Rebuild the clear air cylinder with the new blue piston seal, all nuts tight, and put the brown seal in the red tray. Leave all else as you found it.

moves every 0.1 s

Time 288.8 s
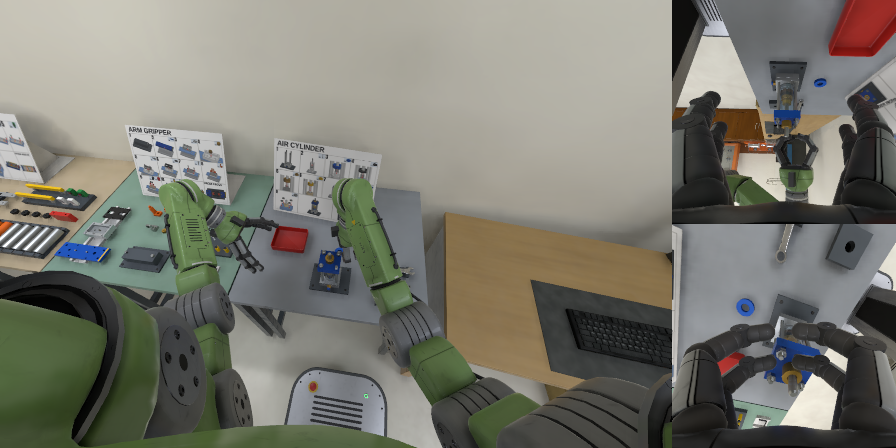C554 R511666346501600500523500403014t518485630i518515630m482516631r482484631e537624276 L447658345564576490515500599127t518574647i518426647m482426647r482574647e440613282

R492506501501493501500
R497505500501496501500
R500503499
hold
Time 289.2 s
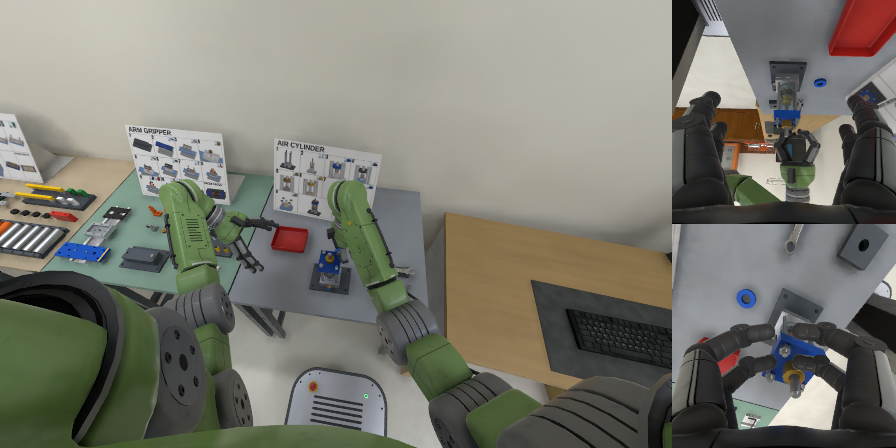C554 R508668347500600500530500405014t518485630i518515630m482516631r482484631e536624277 L447658345564576490515500599127t518574647i518426647m482426647r482574647e440613281

R501499498
hold
hold
R500501498
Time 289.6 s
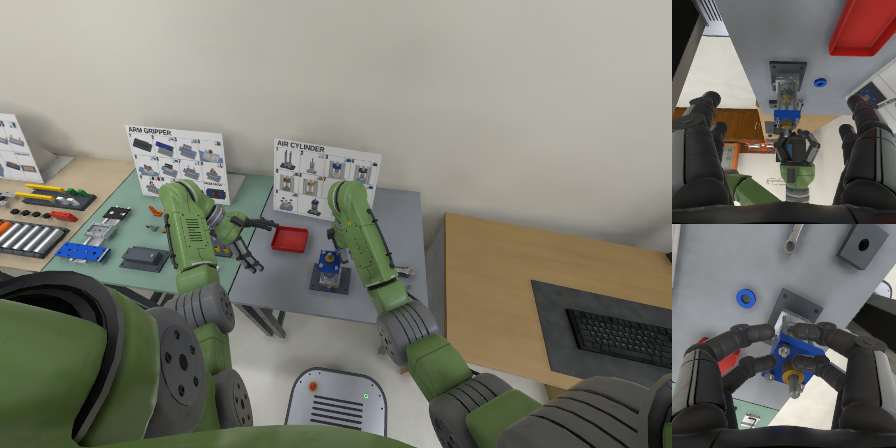C554 R508668347500600500530500405014t518485630i518515630m482516631r482484631e536624277 L447658345564576490515500599127t518574647i518426647m482426647r482574647e440613282

R500503498
R500504498
R500504499
R501504499
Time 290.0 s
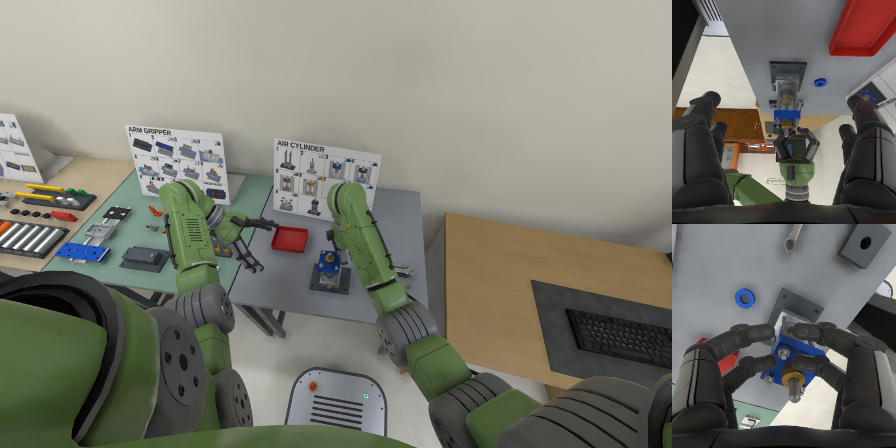C554 R508670347500600500530500405014t518485630i518515630m482516631r482484631e536625276 L447658345564576490515500599127t518574647i518426647m482426647r482574647e440613282

R501503498
R501502498
hold
hold
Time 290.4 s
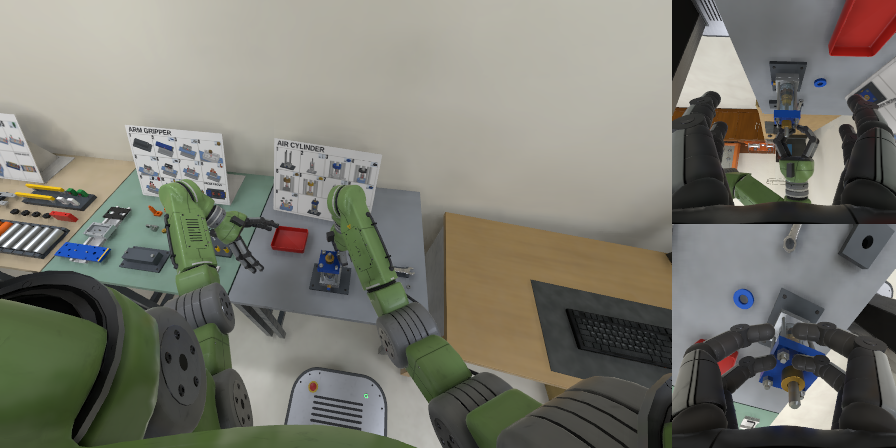C554 R508671346500600500530500405014t518485630i518515630m482516631r482484631e536626276 L447658345564576490515500599127t518574647i518426647m482426647r482574647e440613282

hold
Rt500505500i500495500m500495500r500505500
hold
Ri500495500m500495500r500506499
Rt500503500i500495500m500495500r500506499
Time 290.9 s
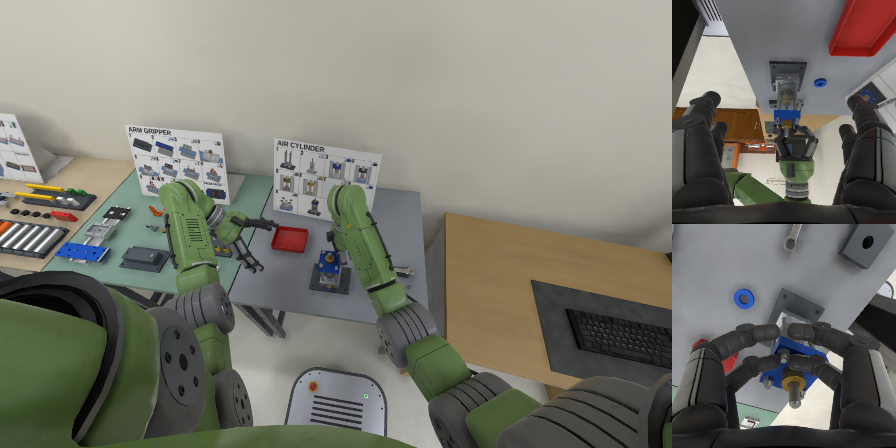C554 R508671346500600500530500405005t518489630i518510630m482511631r482488631e536626276 L447658345564576490515500599127t518574647i518426647m482426647r482574647e440613282

Rt500503500i500495500m500498500r500501499
Rt500503500i500495500m500500499
Rt500504500i500496500m500500499
Rt500504500
Rt500501498i500496497m500495497r500505497
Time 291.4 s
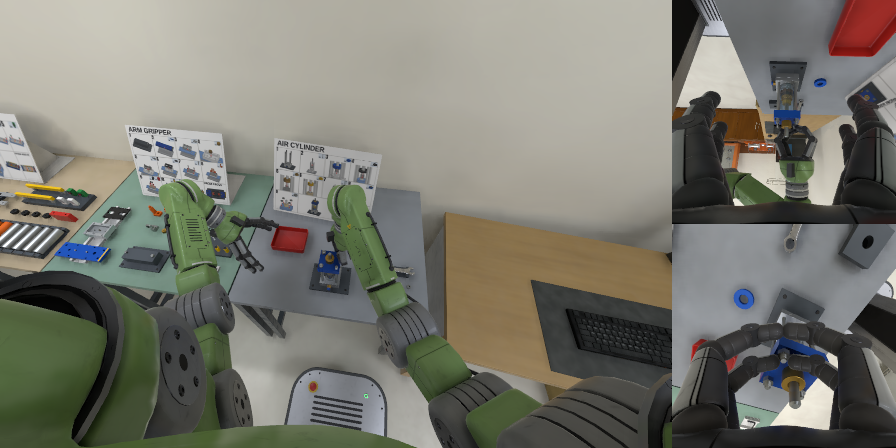C554 R508671346500600500530500405000t518493631i518506631m482511631r482487631e536626276 L447658345564576490515500599127t518574647i518426647m482426647r482574647e440613281

Rt500507493i500486490m500485491r500515491
Rt500514488i500477480m500475482r500525482
Rt500519485i500472475m500469474r500531474
R501499500500492500500t500518486i500473476
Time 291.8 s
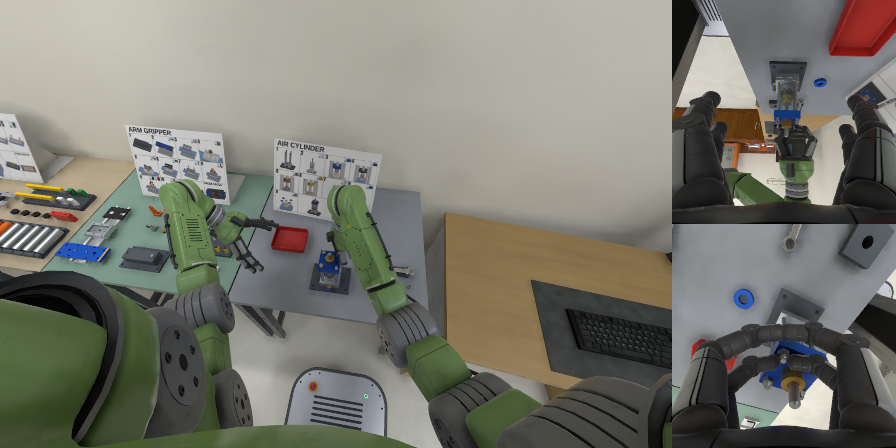C554 R508671346500600500531500405000t518494629i518504629m482511631r482487631e536626276 L447658345564576490515500599127t518574647i518426647m482426647r482574647e440613282

R500499502500477500500
R498499504500465500500
R497499504500460500500
R496499504501460500500
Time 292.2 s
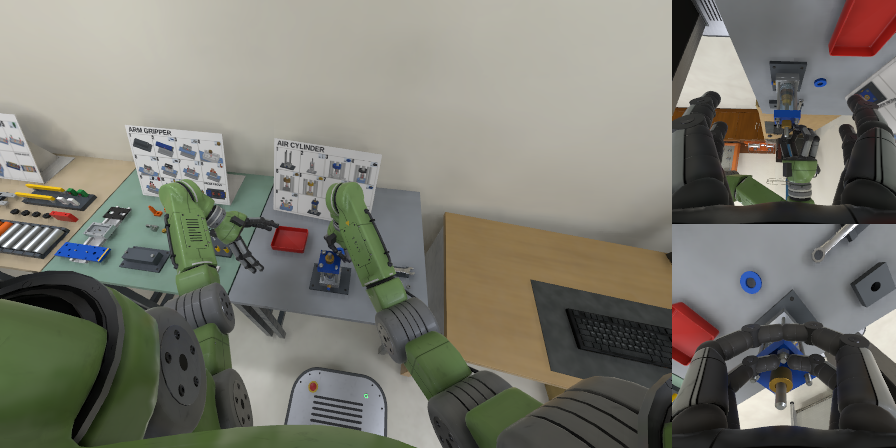C554 R507671348500600500572500431000t518494629i518504629m482511631r482487631e535623278 L447658345564576490515500599127t518574647i518426647m482426647r482574647e440613282

R496499503501460500500
R496499502500469500500
R498499501500484500500
hold
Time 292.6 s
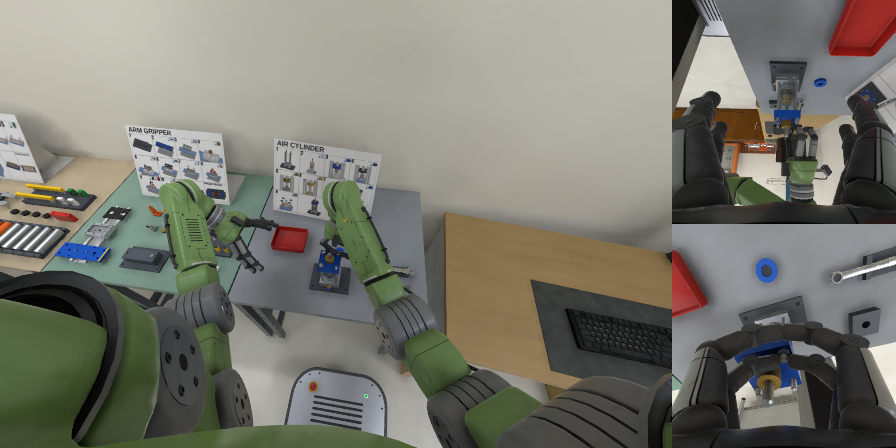C554 R505671349500600500592500461000t518494629i518504629m482511631r482488631e534621279 L447658345564576490515500599127t518574647i518426647m482426647r482574647e440613282

hold
Rt500517486i500474476
Rt500511491i500481485m500476482r500525482
Rt500500498i500497496m500491493r500510493
Rt500491502i500510501m500503499r500498499
Rt500491502i500512502m500505500r500496500
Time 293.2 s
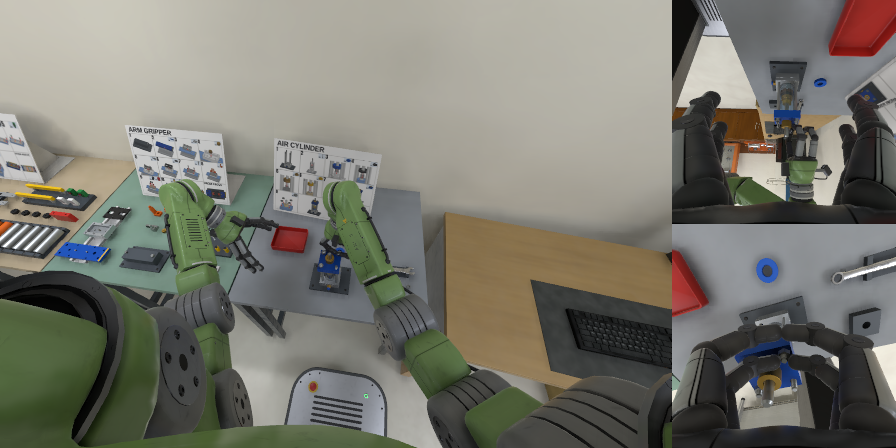C554 R505671349500600500592500461002t518490629i518508629m482512630r482488630e534621279 L447658345564576490515500599127t518574647i518426647m482426647r482574647e440613282

Rm500505500r500495500
Rr500497501
Rm500501500r500499500
R502499498500504500500
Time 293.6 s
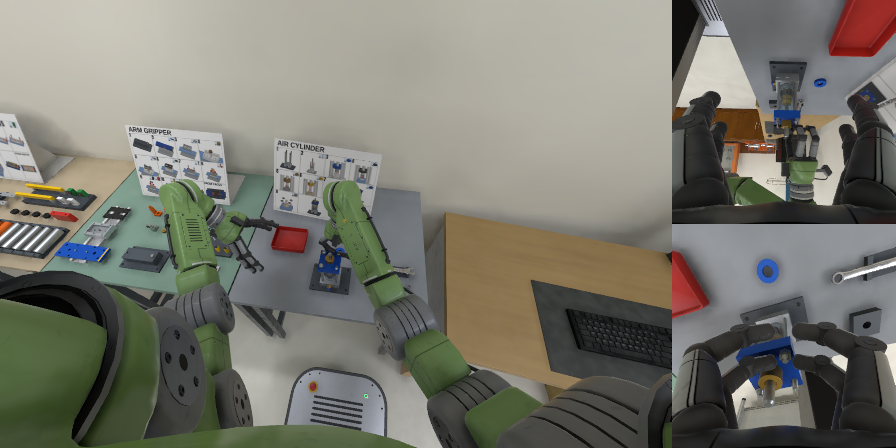C554 R505671349500600500592500460015t518485631i518515631m482516630r482484631e534621279 L447658345564576490515500599127t518574647i518426647m482426647r482574647e440613281

R504499497500520500500
R506500495500537500500
R506500494500546501500
R506499493500548500500
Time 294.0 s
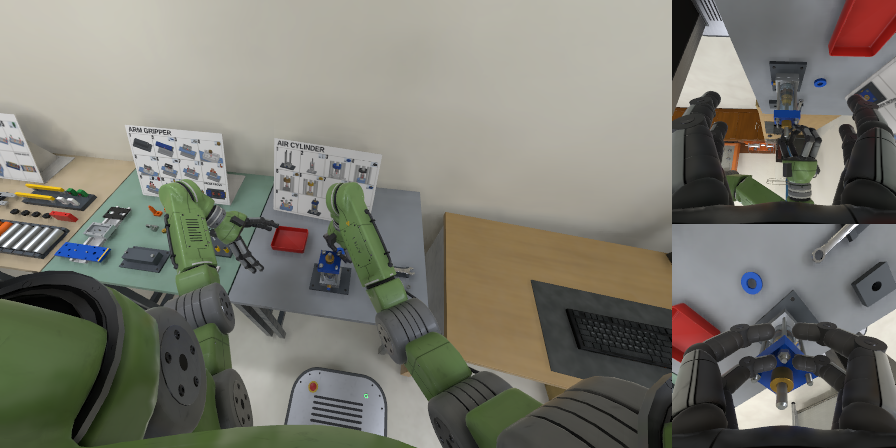C554 R507671348500600500566500425015t518484631i518516631m482516630r482484631e535624277 L447658345564576490515500599127t518574647i518426647m482426647r482574647e440613281

R505499492500549500500
R503500492500546500500
R502500494500529500500
R501499497500511500500
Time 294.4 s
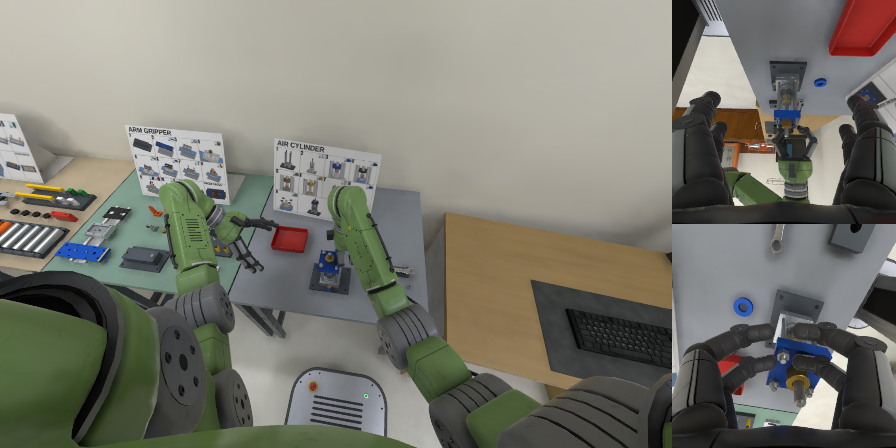C554 R508671346500600501511501401015t518484631i518516631m482516630r482484631e536626275 L447658345564576490515500599127t518574647i518426647m482426647r482574647e440613282

hold
hold
Rt500503500i500497500m500497500r500503500
R500500499500500500500t500506500i500495500m500495500r500505500
Ri500495500r500505500
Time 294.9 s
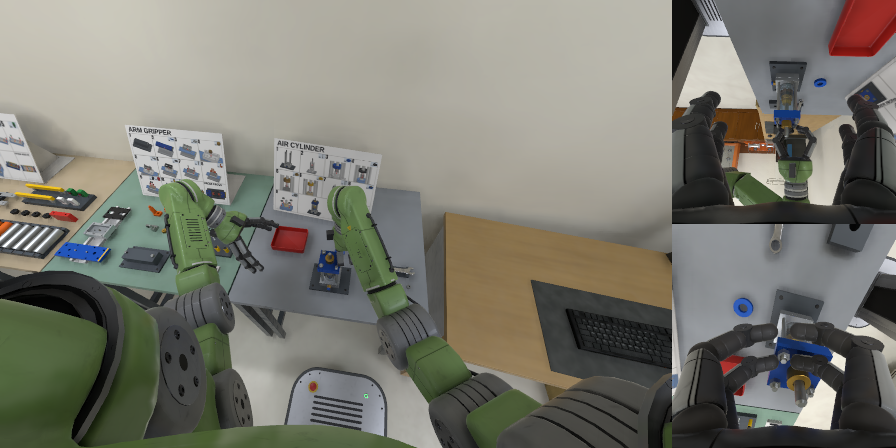C554 R508671346500600500511500401010t518487631i518514631m482514630r482486631e536626275 L447658345564576490515500599127t518574647i518426647m482426647r482574647e440613282

R501499499t500504500i500495500m500495500r500505500
R501499499t500503500i500495500m500495500r500501500
Rt500503500i500495500m500499500r500500499
Rt500504500i500495500m500500499r500500499
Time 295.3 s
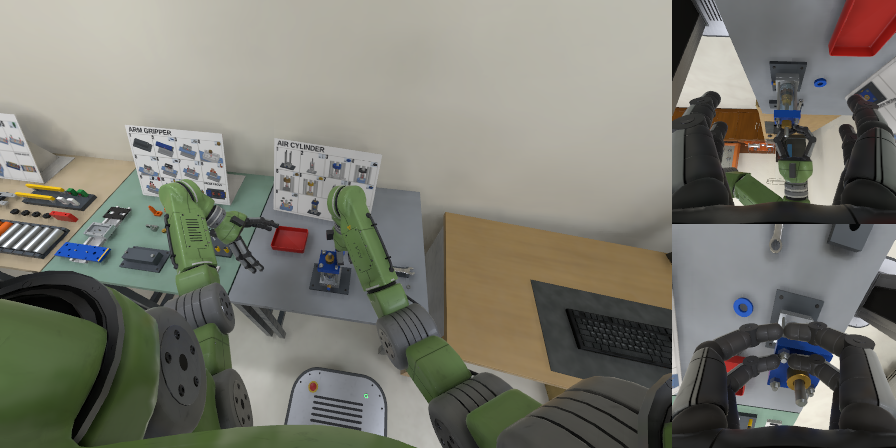C554 R508671346500600500511500401000t518492631i518507631m482511631r482487631e536626276 L447658345564576490515500599127t518574647i518426647m482426647r482574647e440613282

Rt500504500
Rt500503497i500493495m500491495r500509495
Rt500511491i500481486m500479487r500521487
R501499499t500517484i500473475m500470477r500530477
Rt500519484i500472474m500467473r500532473
R501500500500497500500i500473475
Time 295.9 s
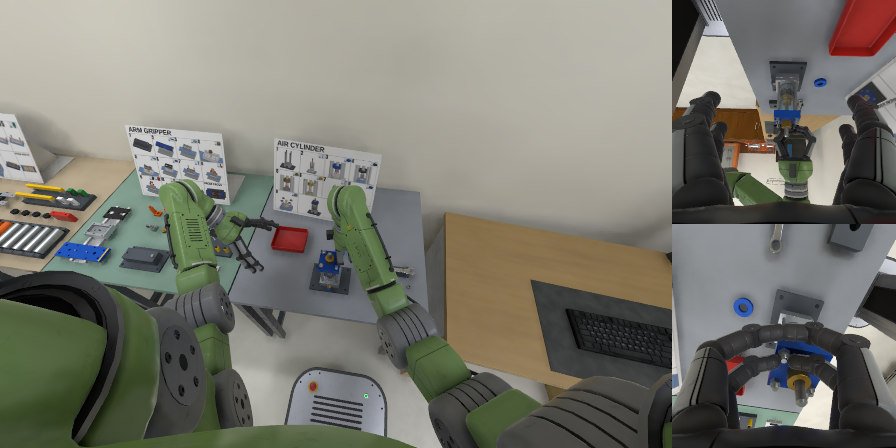C554 R508671346500600500511500401000t518495629i518505629m482511631r482488631e536626276 L447658345564576490515500599127t518574647i518426647m482426647r482574647e440613282

R500500502500481500500
R499500505500463500500
R498500506500453500500
R496500505501451500500
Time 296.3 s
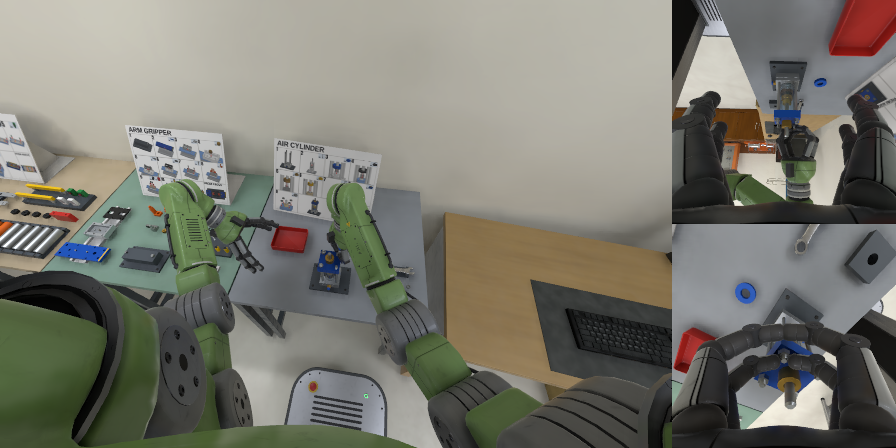C554 R507671348500600500552500415000t518495629i518505629m482511631r482488631e535624278 L447658345564576490515500599127t518574647i518426647m482426647r482574647e440613282

R495500505501452500500
R495500503500455500500m500467472
R497500502500471500500
R499500500
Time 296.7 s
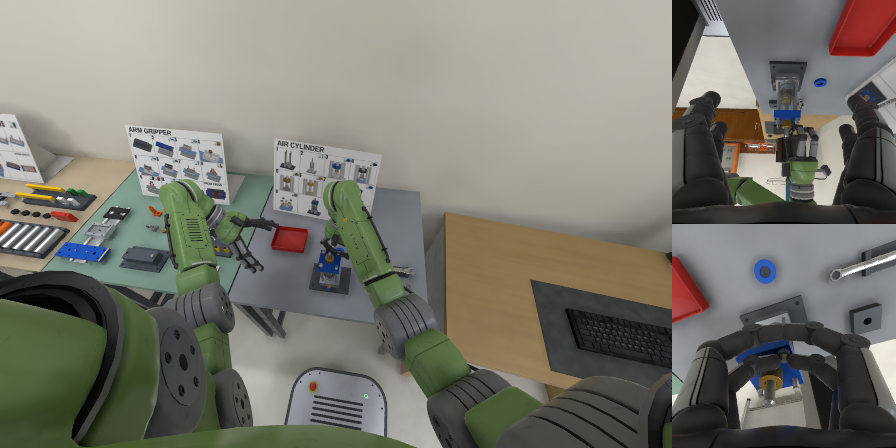C554 R506671349500600500590500456000t518495629i518505629m482511631r482488631e534621279 L447658345564576490515500599127t518574647i518426647m482426647r482574647e440613282

R500500499501498500500
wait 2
Ri500473476r500532473
Rt500512491i500480484m500474481r500525481
Rt500500498i500496496m500490493r500510493
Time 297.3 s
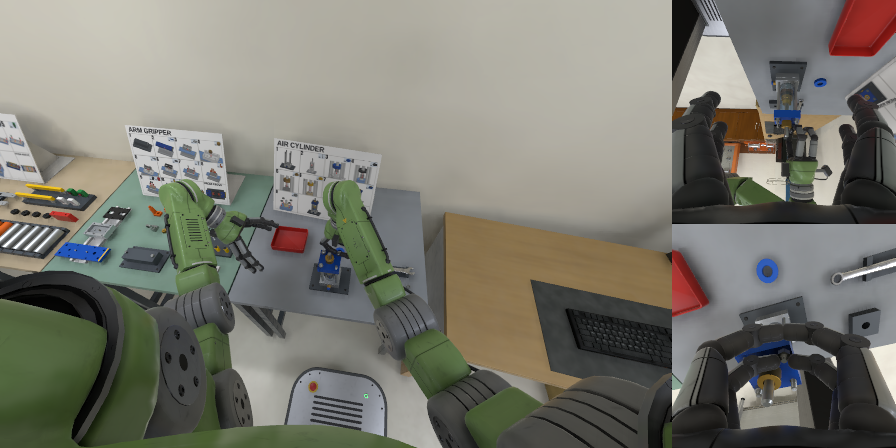C554 R505671349500600500592500461000t518495629i518505629m482511631r482488631e534621279 L447658345564576490515500599127t518574647i518426647m482426647r482574647e440613282

Rt500491502i500509501m500502499r500498499
Rt500490502i500511502m500505499r500496499
Ri500510502r500495500
Rr500497500
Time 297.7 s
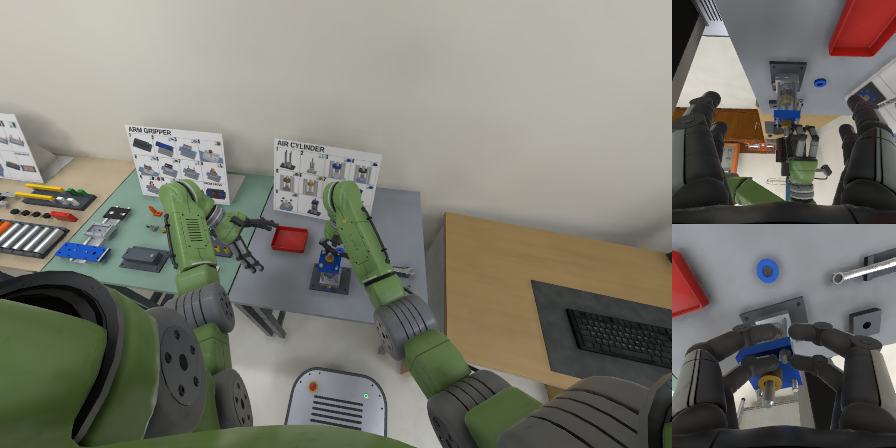C554 R505671349500600500592500461012t518485631i518513630m482515630r482485630e534621279 L447658345564576490515500599127t518574647i518426647m482426647r482574647e440613281

Rt500499500m500501500r500499500
R502499499500504500500
R504499497500520501500
R506499496500537501500
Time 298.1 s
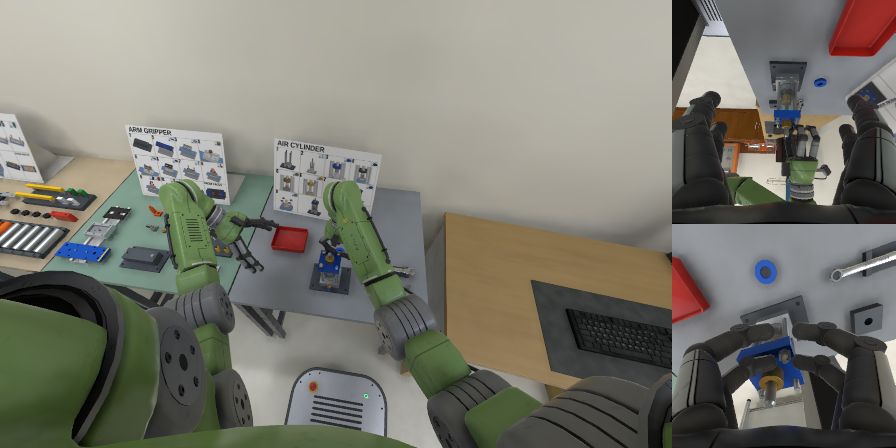C554 R506671349500600500587500451015t518484631i518515631m482516630r482484630e535622278 L447658345564576490515500599127t518574647i518426647m482426647r482574647e440613282

R506500494500547500500
R506500493500549500500
R504500492500548500500
R503499492500545500500
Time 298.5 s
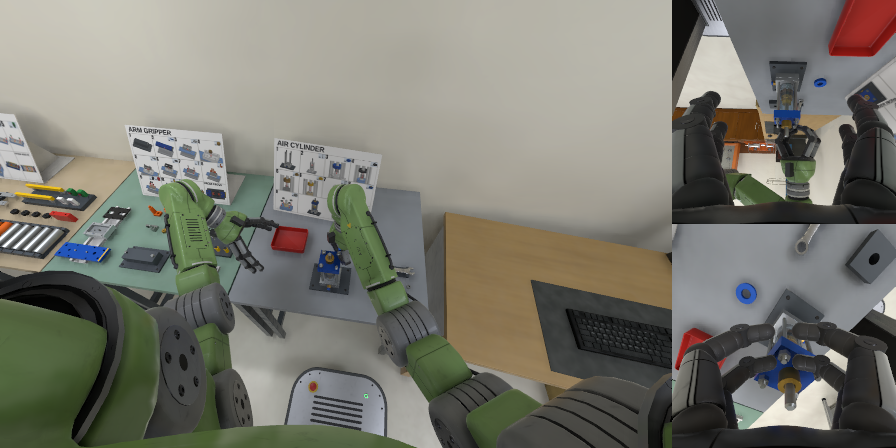C554 R508671347500600501536501407015t518484631i518515631m482516630r482484630e536625276 L447658345564576490515500599127t518574647i518426647m482426647r482574647e440613281

R502499494499529500500
R501500497499512500500
R501500499500502500500
hold
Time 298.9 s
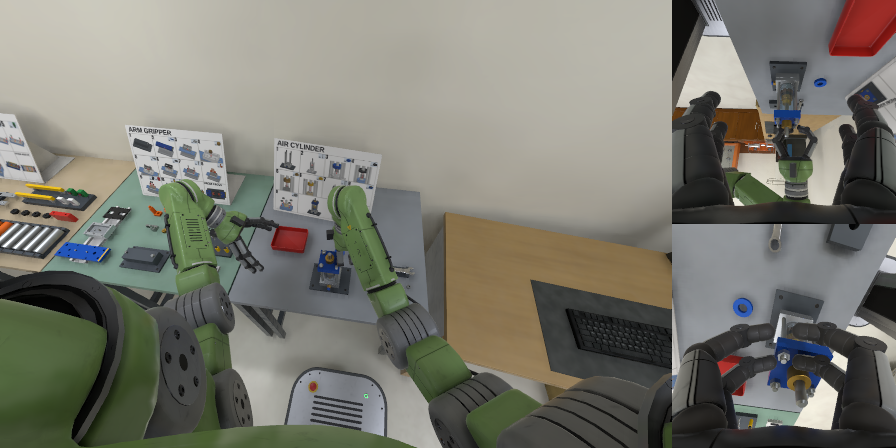C554 R508671346500600500511500401015t518484631i518515631m482516630r482484630e536626276 L447658345564576490515500599127t518574647i518426647m482426647r482574647e440613282

R501499499
Rt500504500i500497500m500497500r500502500
Rt500506500i500495500m500495500r500505500
Ri500495500
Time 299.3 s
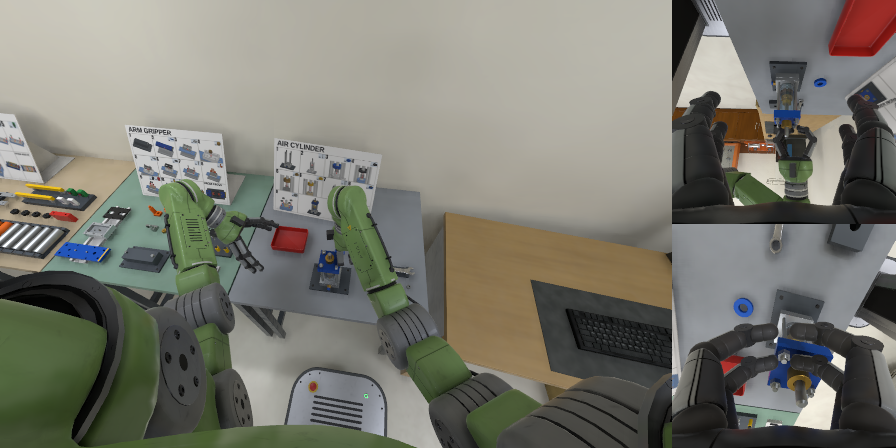C554 R508671346500600500511500401008t518489631i518512631m482513630r482487630e536626276 L447658345564576490515500599127t518574647i518426647m482426647r482574647e440613282

Rt500504500i500495500m500495500r500505500
Rt500503500i500495500m500495500r500505500
Rt500503500i500495500m500499500r500499500
Rt500504500i500495500m500500499r500500499
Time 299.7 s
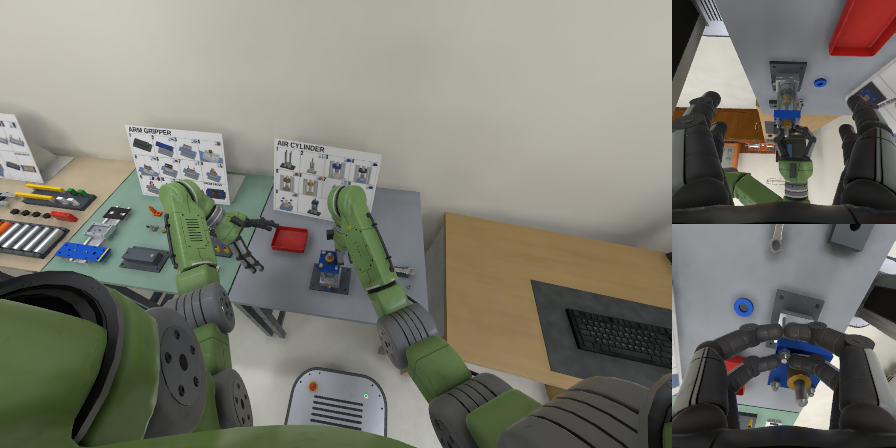C554 R508671346500600500511500401000t518492631i518508631m482512632r482488632e536626276 L447658345564576490515500599127t518574647i518426647m482426647r482574647e440613282

Rt500499499i500499499m500497498r500502498
Rt500504496i500492494m500490494r500511494
Rt500511491i500482486m500479487r500521487
Rt500518485i500474477m500470476r500530476
Rt500518485i500474476m500468473r500532473
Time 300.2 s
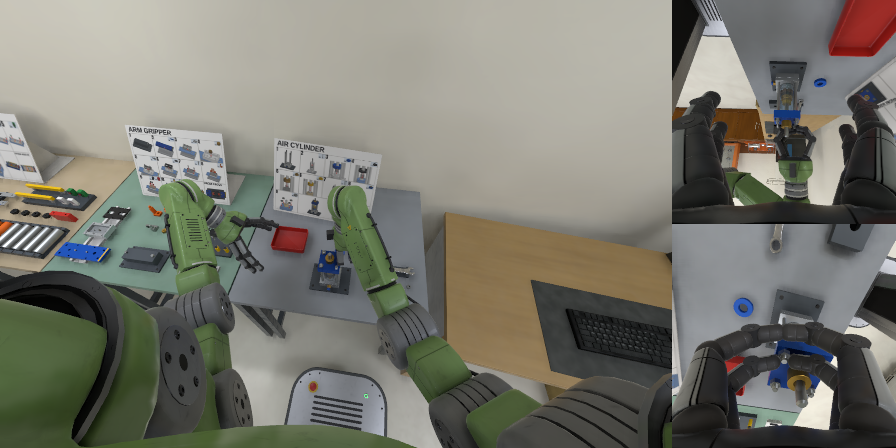C554 R508671346500600500511500401000t518494629i518504629m482512631r482488631e536626276 L447658345564576490515500599127t518574647i518426647m482426647r482574647e440613282

R501500499500497500500t500517486i500474477r500532473
R500499502500481500500
R499499504500463500500
R497499505500453500500
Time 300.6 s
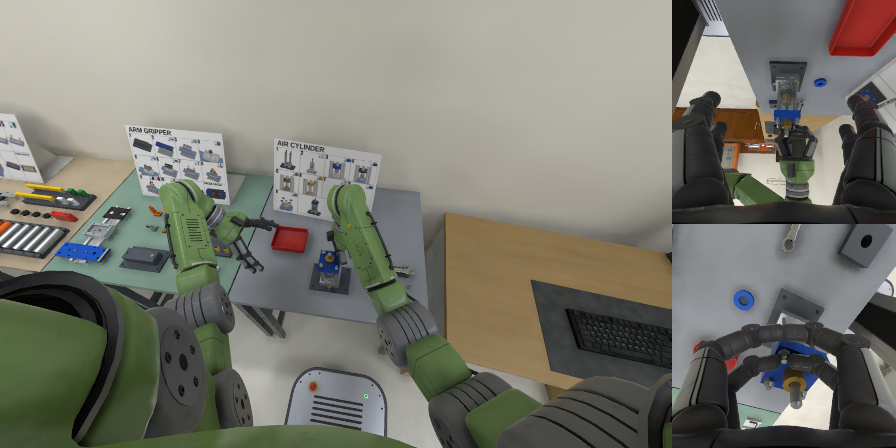C554 R508671347500600500536500407000t518495628i518504628m482511631r482488631e536625277 L447658345564576490515500599127t518574647i518426647m482426647r482574647e440613282

R496499505501451500500
R495500504501451500500
R495500503501455500500
R496500501500471500500
